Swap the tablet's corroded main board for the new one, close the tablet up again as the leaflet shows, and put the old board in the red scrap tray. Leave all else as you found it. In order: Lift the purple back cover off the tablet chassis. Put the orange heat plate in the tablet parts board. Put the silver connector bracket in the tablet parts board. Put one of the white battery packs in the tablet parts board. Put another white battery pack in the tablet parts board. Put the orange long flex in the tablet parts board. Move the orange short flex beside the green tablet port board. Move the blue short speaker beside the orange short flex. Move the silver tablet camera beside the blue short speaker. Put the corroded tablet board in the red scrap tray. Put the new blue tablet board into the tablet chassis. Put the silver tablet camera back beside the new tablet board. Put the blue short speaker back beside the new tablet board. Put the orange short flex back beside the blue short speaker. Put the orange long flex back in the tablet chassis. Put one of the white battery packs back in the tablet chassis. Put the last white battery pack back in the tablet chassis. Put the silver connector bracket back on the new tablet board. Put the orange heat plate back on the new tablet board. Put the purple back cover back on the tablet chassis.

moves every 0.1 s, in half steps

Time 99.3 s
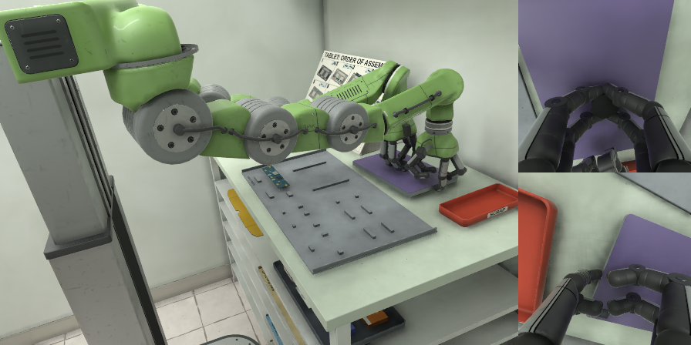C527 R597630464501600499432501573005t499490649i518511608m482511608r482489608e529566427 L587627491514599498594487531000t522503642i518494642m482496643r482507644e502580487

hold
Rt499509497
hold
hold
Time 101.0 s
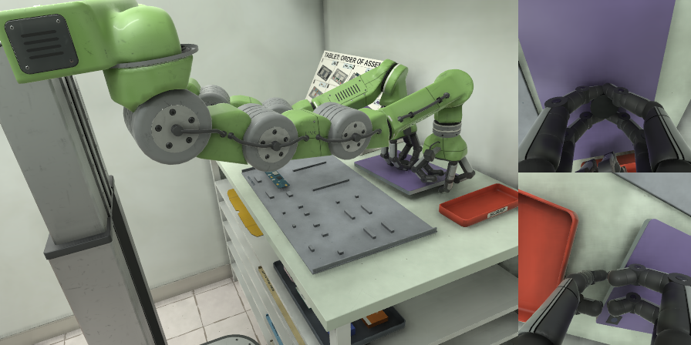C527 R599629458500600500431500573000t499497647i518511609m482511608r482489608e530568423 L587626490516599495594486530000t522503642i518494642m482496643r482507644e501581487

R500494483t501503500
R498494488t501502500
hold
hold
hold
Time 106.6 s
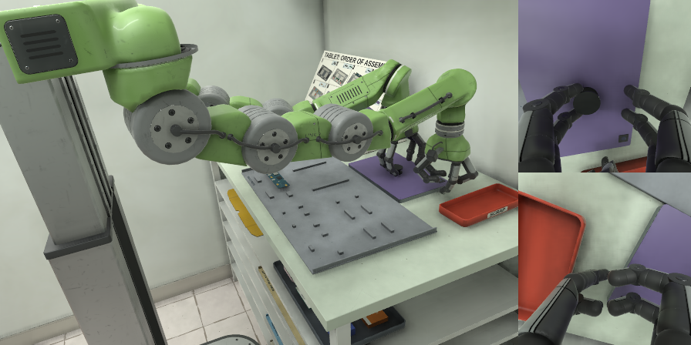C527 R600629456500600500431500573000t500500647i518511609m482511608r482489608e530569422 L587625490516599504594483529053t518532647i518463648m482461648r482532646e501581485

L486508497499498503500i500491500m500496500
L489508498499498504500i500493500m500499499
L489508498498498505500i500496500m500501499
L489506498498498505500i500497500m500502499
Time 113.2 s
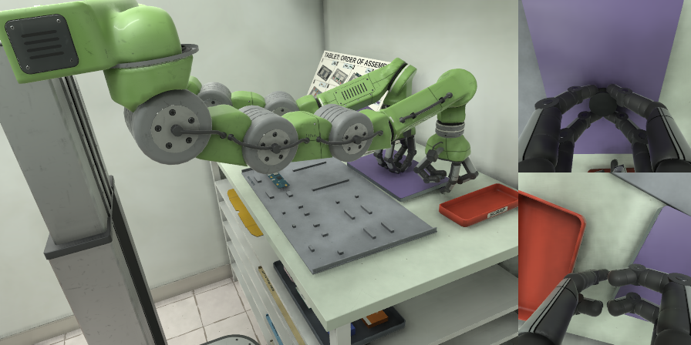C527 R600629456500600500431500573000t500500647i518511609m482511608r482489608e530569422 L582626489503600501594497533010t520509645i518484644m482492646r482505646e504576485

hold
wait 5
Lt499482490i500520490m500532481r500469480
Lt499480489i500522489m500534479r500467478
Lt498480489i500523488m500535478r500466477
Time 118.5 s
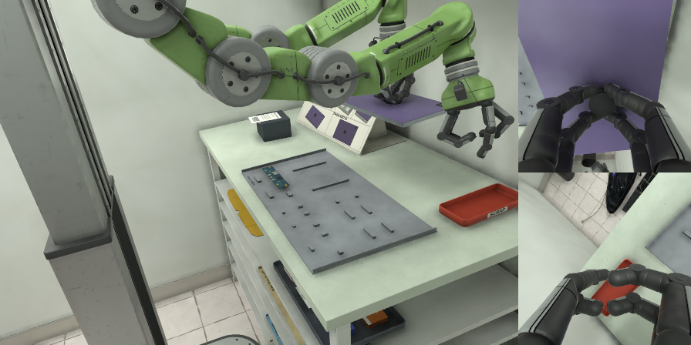C527 R600589422515589457416534542000t500500647i518511609m482511608r482489608e521539417 L577575487504600498595496530005t521506644i518486644m482493646r482503646e500535485

R494492424463482498500 L482480496497502499500
R492488426463484498500 L482480496497504499500
R491486429462484501500 L484478497
R492482431463484503500 L484480497498502501500
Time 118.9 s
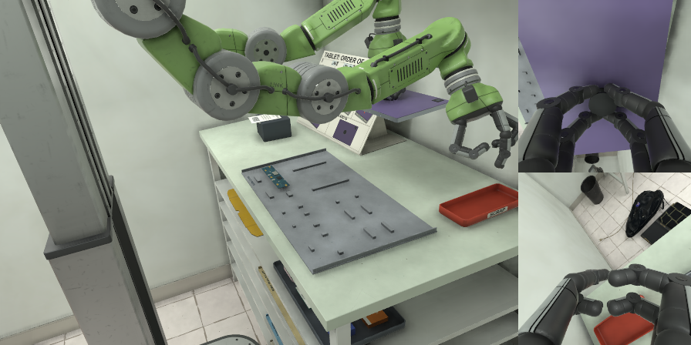C527 R600586406521576438412542522000t500500647i518511609m482511608r482489608e517545414 L575572486505600496596496528005t521506644i518486644m482493646r482503646e498536485

R491480435463486503500 L484482497498502501500
R490478438463486503500 L482484498497504499500
R490474442461488503500 L482480498
R489470445461488503500 L482480498497502499500
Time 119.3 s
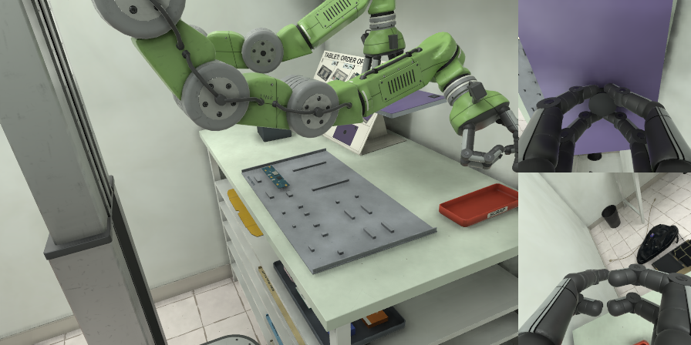C527 R599581393526558423409542502000t500500647i518511609m482511608r482489608e512550411 L572569486506600495596495526005t521506644i518486643m482493646r482503646e496536485

R487468447462490505500 L484480497497502499500
R485466448462490505500 L486482497497504499500e494486502
R484464450462492505500e481524488 L486480497
R484464455462492507500 L484480497498504501500e492484503
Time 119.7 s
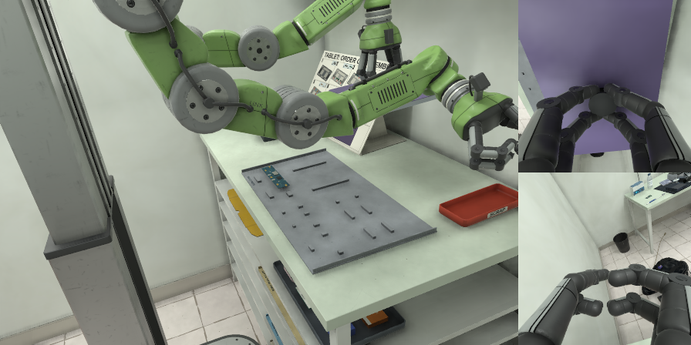C527 R596574382529538412408536485000t500500647i518511609m482511608r482489608e507553408 L570566485507600493597495524005t521506644i518486643m482493646r482503646e495534486

R481468458460494508500e481530488 L484484497
R483458464460494506500 L487478498497502499500e491482503
R478466470460496508500e484524491 L487476498497502497500
R480456475462498507500 L485472499497504497500e491482503
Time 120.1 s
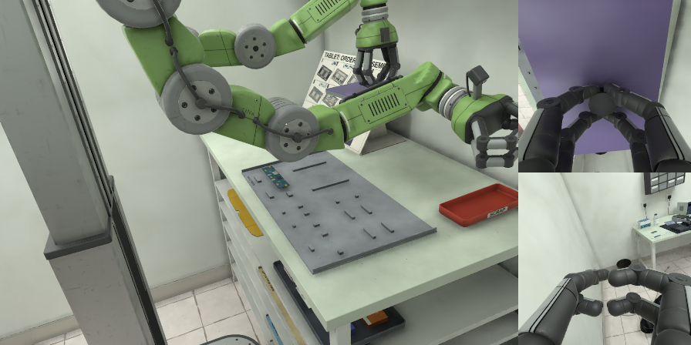C527 R594566374531515406407525473000t500500647i518511609m482511608r482489608e502557405 L567565484506599491598496522004t521506644i518486643m482493646r482503646e492533486

R474460480461500510500e484522491 L485468501
R473454484462500507500 L485464501499502496500e492476503
R470464487462500507500e484522491 L485462501498502494500
R473460491466500506500 L485460501497502492500e492476503
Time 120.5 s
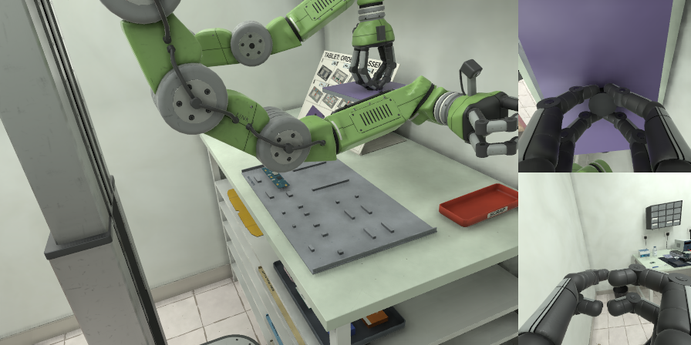C527 R590558371532492405406511468000t500500647i518511609m482511608r482489608e498560403 L565564483504599489598498520004t521506644i518486643m482493646r482503646e489531486

R472472493470502506500e489518493 L490458502
R475468496475502503500 L491460503500502494500e499478503
R496500501504500499500 L490504502499500503500
hold
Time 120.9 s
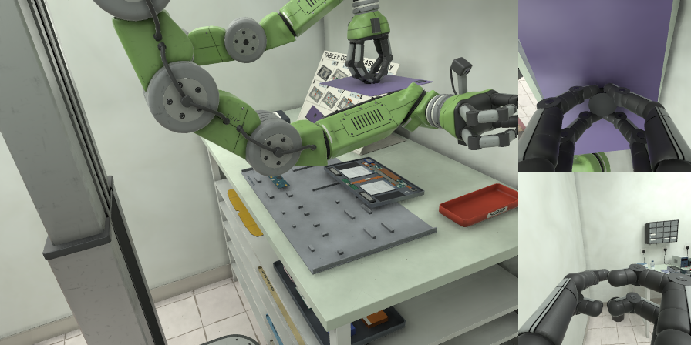C527 R588553370532486406406508467000t500500647i518511609m482511608r482489608e496562402 L563561483506599488598496520004t521506644i518486643m482493646r482503646e489529486

hold
hold
hold
hold
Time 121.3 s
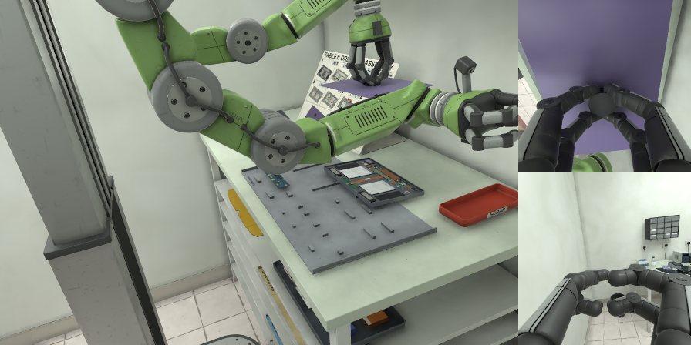C527 R588554370531487406406508467000t500500647i518511609m482511608r482489608e497561402 L563561484506599488598496520004t521506644i518486643m482493646r482503646e489530486

Rt502487504i500505510m500506510r500495510
Rt505455506i500530530m500530530r500470530
Rt511425496i500567530m500568530r500432530
Rt515418479i500578512m500578512r500421512
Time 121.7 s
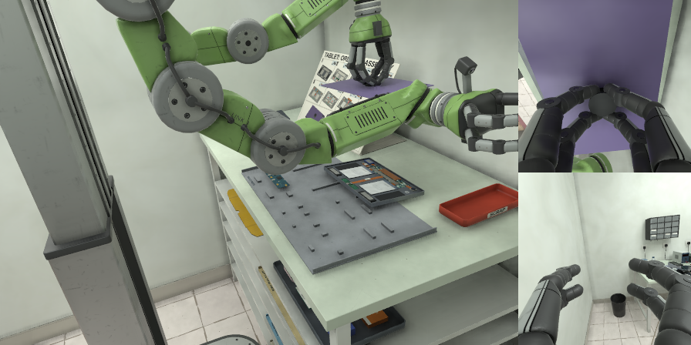C527 R589554370531487406406508467094t508443651i518553643m482554643r482446643e497561402 L564562484506599488598497520004t521506644i518486643m482493646r482503646e489530486

Rt512443475i500564491m500564491r500436491
Rt507470481i500534486m500534486r500466486 L496498499
Rt503489491i500514491
Rr500496497
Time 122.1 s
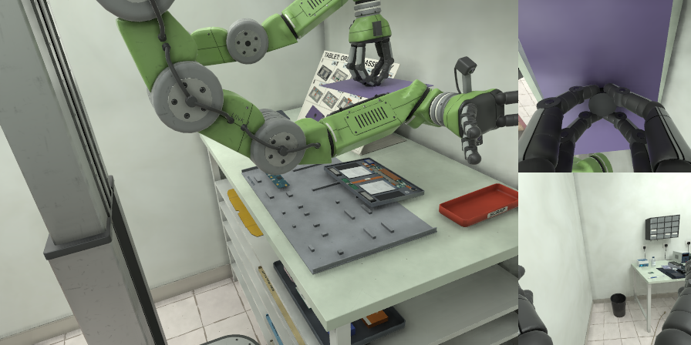C527 R589554370531487406406508467126t518399628i518602629m482602629r482397629e497561402 L563562483506599488598496520004t521506644i518486643m482493646r482503646e489530486

Rt501501501i500499501m500498501r500502501
Rt500503503i500495504m500495504r500505504 L492498503
Rt500502501i500498501m500498500r500501500 L490498508
Rt500503502i500495504m500495504r500505504 L483500517503500501500e489494506
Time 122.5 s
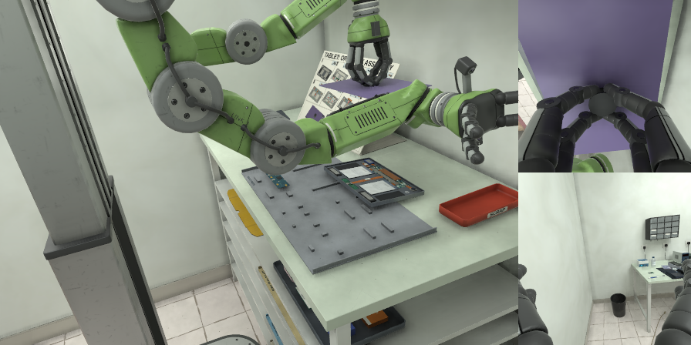C527 R589554370531487406406508467126t518401629i518599631m482599631r482401631e496561402 L562562484506599489598496520004t521506644i518486643m482493646r482503646e488530486

Rt500500499i500501499m500501499r500499499e503494501 L475500526
R498500501503500501500 L465498534
R498508501505500502500 L460498542502500499500
R500506500510498503500 L459492545
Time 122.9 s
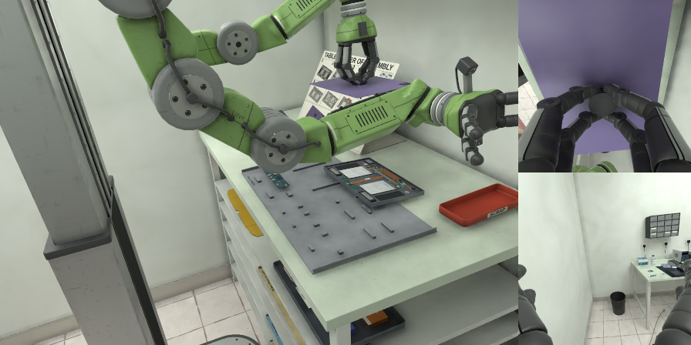C527 R589555370532489406406508468126t518401628i518599631m482599631r482400631e497561402 L556562492506599490598496520004t521506644i518486643m482493646r482503646e482530489

R500512500513498506500 L458496547503500501500
R500514500517498507500 L457496545
R503518501522500509500 L457496545503500503500
R501526504527500509500 L457498545
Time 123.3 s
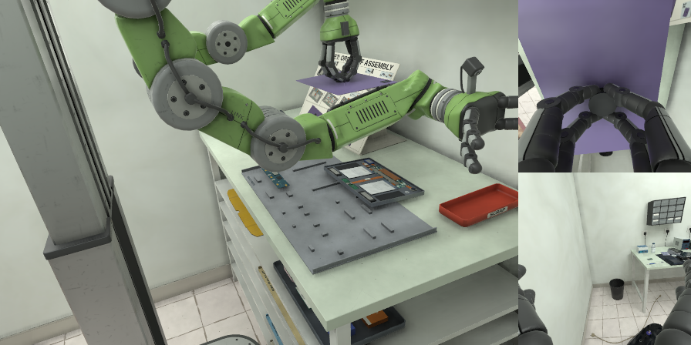C527 R590559370532504405406507468126t518401628i518600631m482600631r482400631e497560402 L548561501506600492598496520004t521506644i518486643m482493646r482503646e475529492

R502528506530498513500 L459498547503500501500
R500532511533498514500 L459498547504500501500
R497530516532498512500 L457498545
R496528523532498512500 L457500545
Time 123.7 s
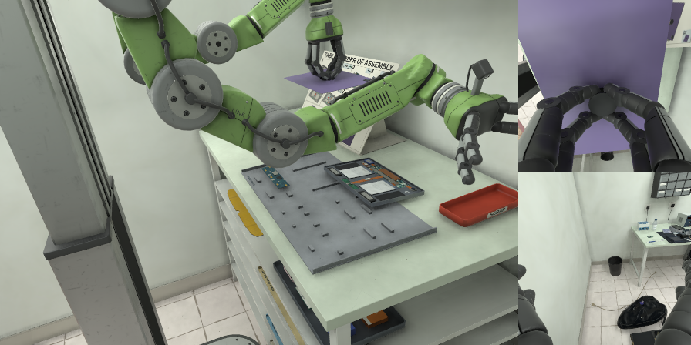C527 R590567373532527409405506468126t518401628i518600631m482600631r482400631e498558403 L539561511506600494598496520004t521506644i518486643m482493646r482503646e469529494

R492528526533498514500 L458500547503500501500
R493524532534498513500 L459500547
R490524538534498511500 L461500546503500501500
R490522542532498512500 L466500540503500501500
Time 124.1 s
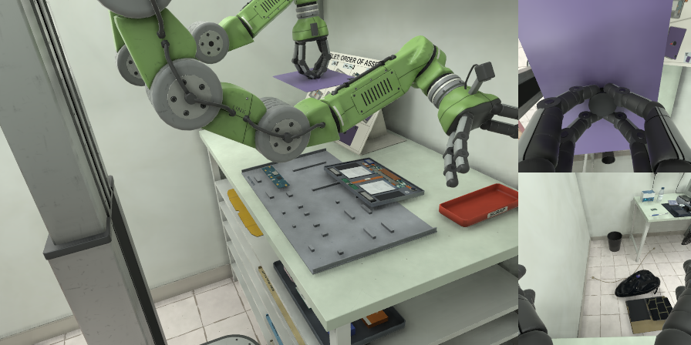C527 R588573381530550419405505468126t518401628i518600631m482600631r482400631e499557404 L532562521505600495598496519004t521506644i518486643m482493646r482503646e463529496

R487520545533498514500 L474498533503500501500
R484518550533498514500 L480498522503500501500
R482516557533500514500 L488500513
R480514562533500514500 L493500505
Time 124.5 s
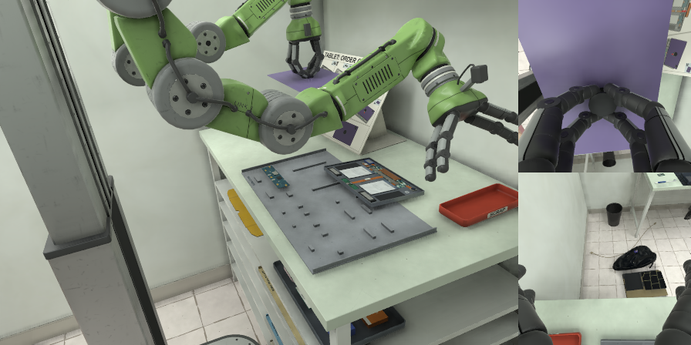C527 R585578392525569432405503468126t518401628i518600631m482600631r482400630e501554406 L528562526505600496598496519004t521506644i518486643m482493646r482503646e461529498

R479508565533498514500
R477506572534498513500 L497498499
R477500576533498514500
R473496580533498514500
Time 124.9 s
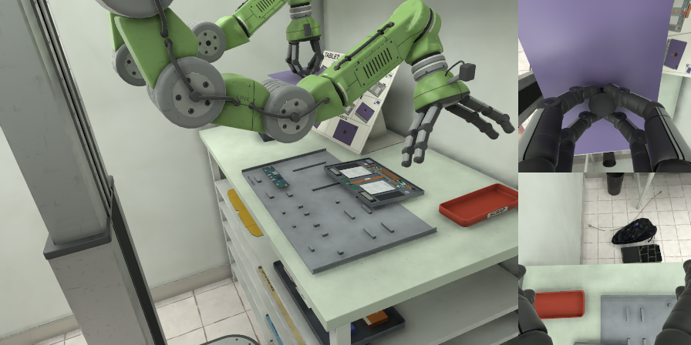C527 R581579408519585450406502467126t518401628i518600631m482600631r482400630e502550408 L528562526505600496598496519004t521506644i518486643m482493646r482503646e461528498

R471494585533498514500
R469490590534500513500
R467486593534500513500
R465482598533498514500
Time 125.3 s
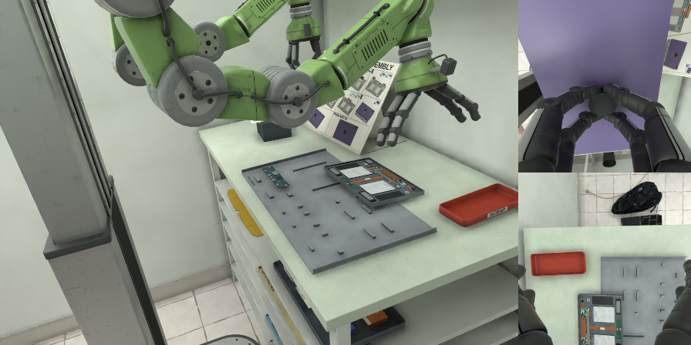C527 R575578428511595472406501466126t518401628i518600631m482600631r482400630e503545411 L528562526505600496598496519004t521506644i518486643m482493646r482503646e461528498

R466480600533498514500
R466478595530500513500
R467480586527500511500
R468482571522500509500
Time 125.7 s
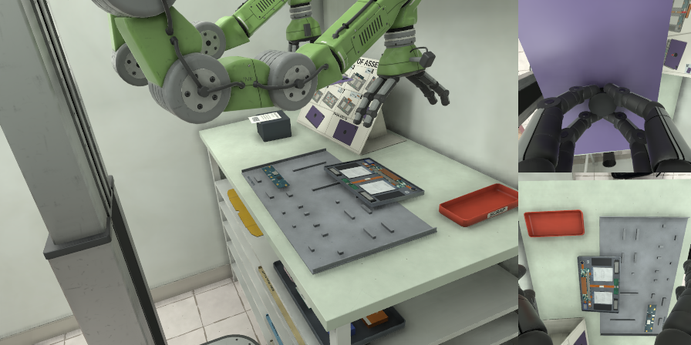C527 R568574448503600491406500465126t518401628i518600631m482600631r482400630e504539416 L528562526505600496598496519004t521506644i518486643m482493646r482503646e461528498

R474482556517500507500
R481484541512500504500
R486486531510500505500
R492492518
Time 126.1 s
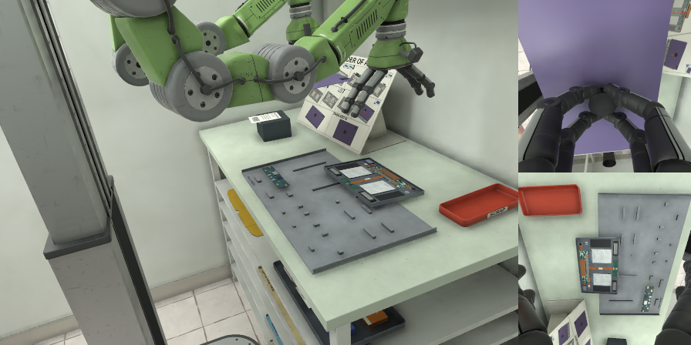C527 R565571457500600499406500465126t518401628i518600631m482600631r482400630e504536418 L528562526505600496598496519004t521506644i518486643m482493646r482503646e461528498

hold
hold
R499498496502500499500
hold
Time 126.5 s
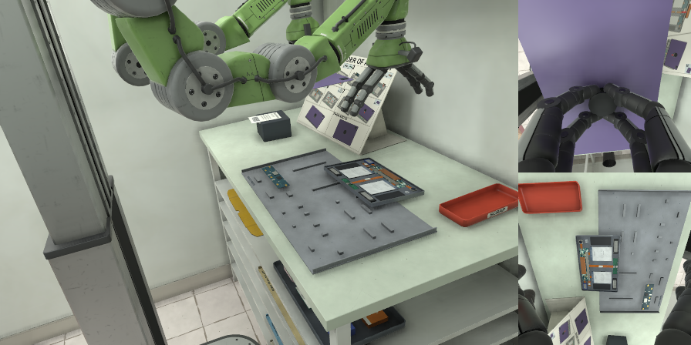C527 R565571458500600500406500465126t518401628i518600631m482600631r482400630e505536418 L528562526505600496598496519004t521506644i518486643m482493646r482503646e461528498

hold
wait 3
R499500496 L499498496
hold
hold
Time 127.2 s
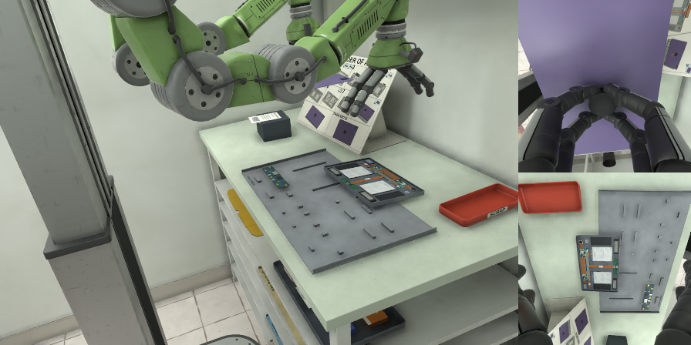C527 R565571457500600500406500465126t518401628i518600631m482600631r482400630e505536418 L528562526505600496598496519004t521506644i518486643m482493646r482503646e461528497

R499498498
hold
R497500499 L497502499
R497508497e503508501 L499508498e504510501
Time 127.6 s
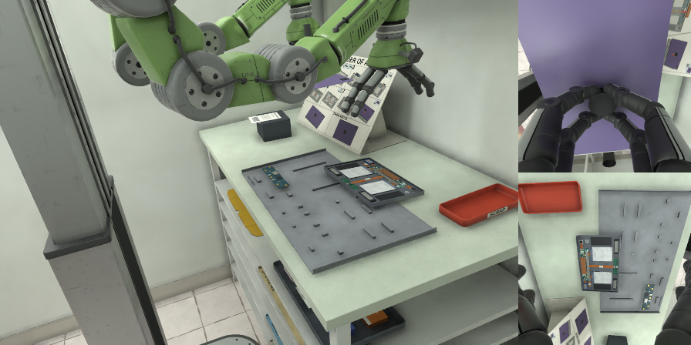C527 R565572457500600500406500465126t518401628i518600631m482600631r482400630e505536418 L528562526505600496598496519004t521506644i518486643m482493646r482503646e461529498

R497520497e503520501 L499520498e504522501
R499532496e503532501 L499530498e503534501
R499542498e503542501 L497542499e503544501
R499552498e503550501 L497550499e503552501
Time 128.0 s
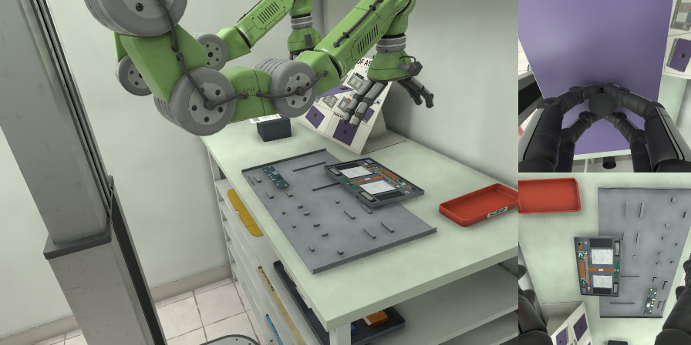C527 R565579457500600500406500466126t518401628i518600631m482600631r482400630e505543418 L528570526505600496598496519004t521506644i518486643m482493646r482503646e461535498

R497552499e503552501 L497550499e503552501
R497548497e503550501 L497548499e503548501
R497542497e503546501 L497544497e503544501
R497542497e503544501 L497542497e503546501
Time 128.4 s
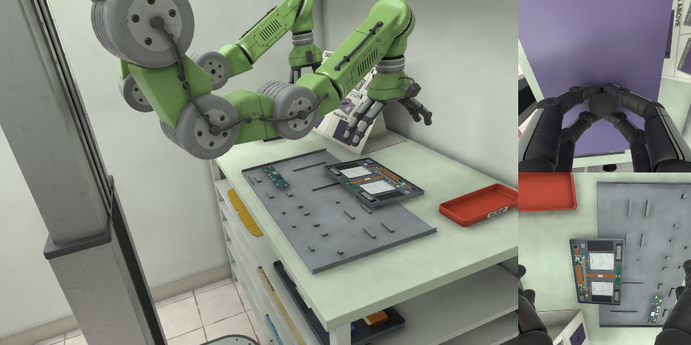C527 R565590457500600500406500465126t518401628i518600631m482600631r482400630e504553418 L528580526505600496598496519004t521506644i518486643m482493646r482503646e461545498

R497542499e503544501 L499542496e504544501
R497544499e503544501 L499542498e503544501
R499544498e503546501 L497544499e503544501
R499542498e503546501 L497542499e503546501
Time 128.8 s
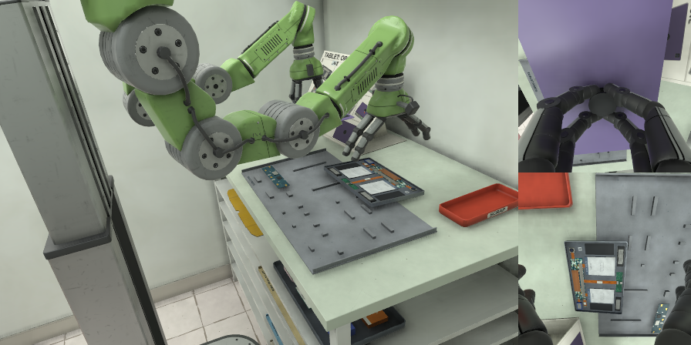C527 R565599457500600500406500465126t518401628i518600631m482600631r482400630e504562418 L528590526505600496598496519004t521506644i518486643m482493646r482503646e461555497

R499544498e503546501 L497546499e503548501
R497542499e503544501 L499542498e504546501
R497542497e503544501 L497542499e503544501
R497540497e503544501 L497540499e503542501
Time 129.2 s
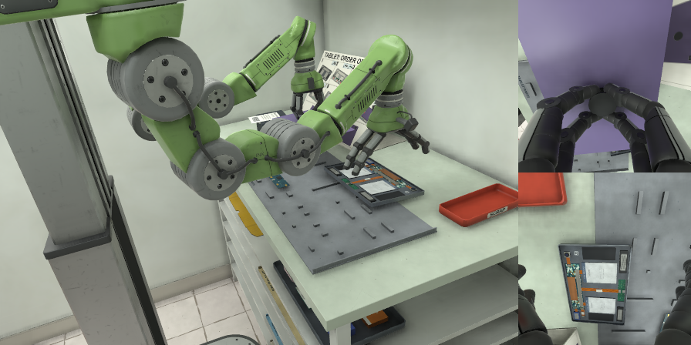C527 R565608457500600500406500465126t518401628i518600631m482600631r482400630e505572418 L528599526505600496598496519004t521506644i518486643m482493646r482503646e461564498

R497542499e503544501 L497542497e503544501
R497542499e503542501 L499540496e503544501
R497536499e503538501 L499536498e504538501
R499524498e505530502 L499524498e505530502
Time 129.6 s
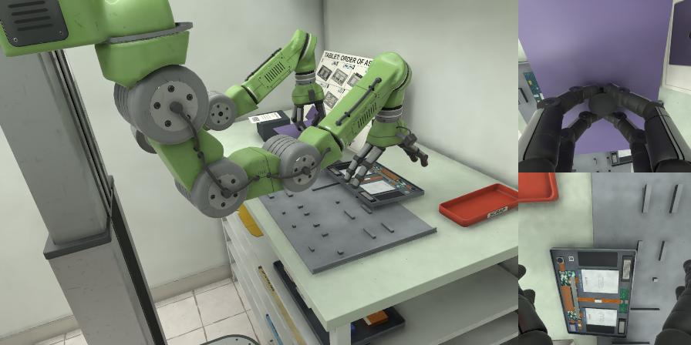C527 R565616457500600500406500465126t518401628i518600631m482600631r482400630e504580418 L529607526505600496598496519004t521506644i518486643m482493646r482503646e461573497

R499512498e505518502 L497512499e505518502
hold
hold
hold
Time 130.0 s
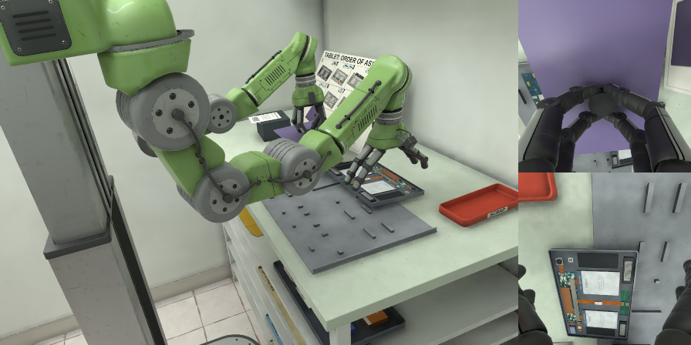C527 R565617457500600500406500465126t518401628i518600631m482600631r482400630e505582418 L528608526505600496598496519004t521506644i518486643m482493646r482503646e461575498

hold
Rt500501502
R498498505t500502502i500499501m500498501r500501501 L498498501
R498500511t500507505i500491506m500491506r500509506 L498498505
R498500524498500501500t500502502i500499501m500499501r500501501e507488514 L495498510
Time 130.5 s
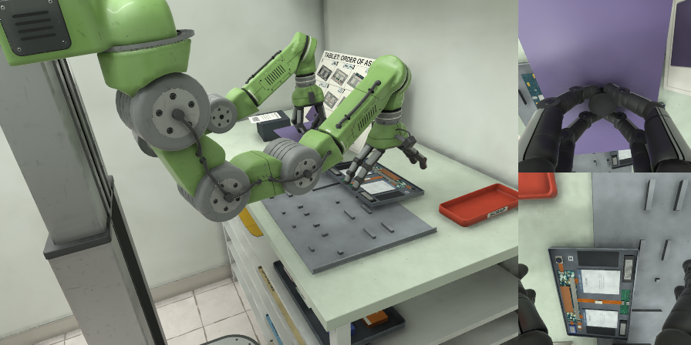C527 R565618459500600500406500465126t518404631i518598632m482597632r482402632e505582419 L528608526505600496598496519004t521506644i518486643m482493646r482503646e461575498

R498502535499500503500t500507505i500491506m500491506r500509506 L494498513
R495502544t500497498i500502498m500503498r500498498e510480526 L493498515
R494506547499500503500m500502498 L493500515
R492502550t500496497 L493498515
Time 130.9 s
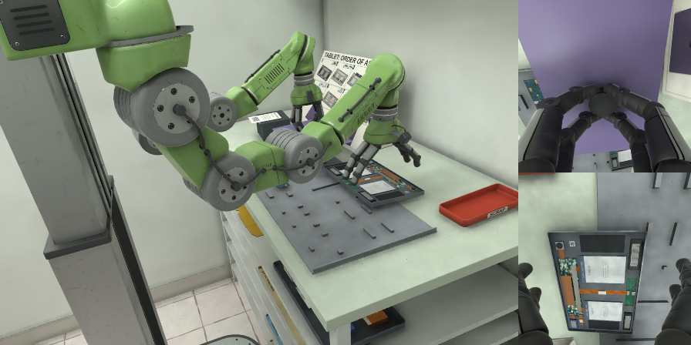C527 R564618467498600498406497465126t518405632i518595634m482595634r482405634e507578424 L527608529505600496598496519004t521506644i518486643m482493646r482503646e461574499

R492502550501502502500 L494500513
R494504549501502502500 L496498512
R494508547 L496498508
R492518541501500502500
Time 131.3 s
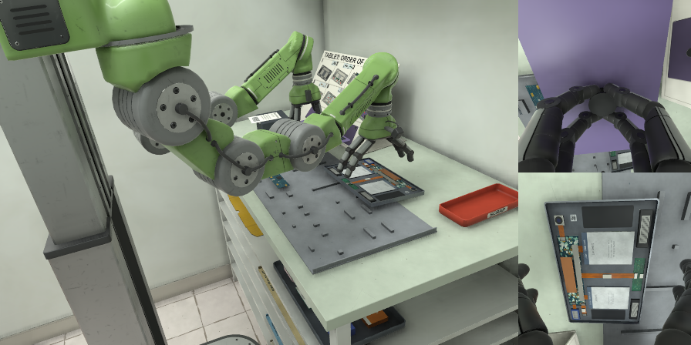C527 R563620478496600497406495466126t518404631i518597632m482597632r482403632e509576431 L527608532505600496598496519004t521506644i518486643m482493646r482503646e461574500

R491526535501500504500
R492534526
R493534517501502502500 L499498498
R495528508
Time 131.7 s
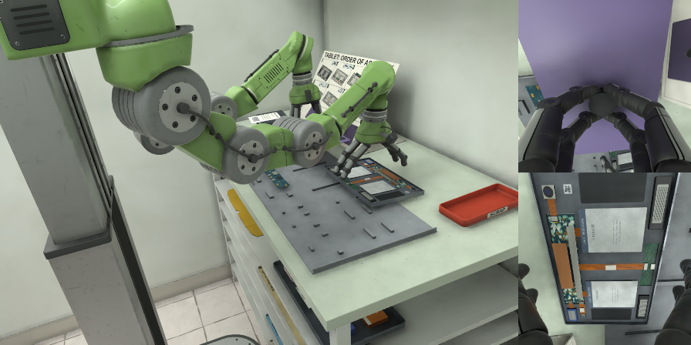C527 R562627484493600497406493467126t518404631i518597632m482597632r482403632e510576435 L527608532505600496598496519004t521506644i518486643m482493646r482503646e461574500

R497516503
hold
R497500499
hold
